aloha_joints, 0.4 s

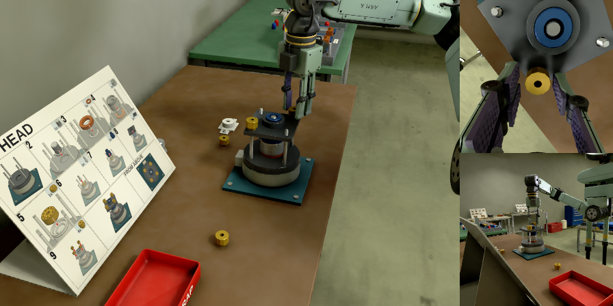R joints 87 112 -71 110 -63 99 149, 602 -186 184, 0 0 -100, 87 -50 0, 36. Torso joints 616. Base. Camera 451 713 643, 28 -79 -55, -95 -32 -1
[1.516, 1.948, -1.243, 1.917, -1.101, 1.727, 2.597, 0.30, 0.616, 0.000, 0.000, 0.000]

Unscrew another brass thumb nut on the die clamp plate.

[1.511, 1.935, -1.233, 1.918, -1.109, 1.741, 2.670, 0.15, 0.616, 0.000, 0.000, 0.000]
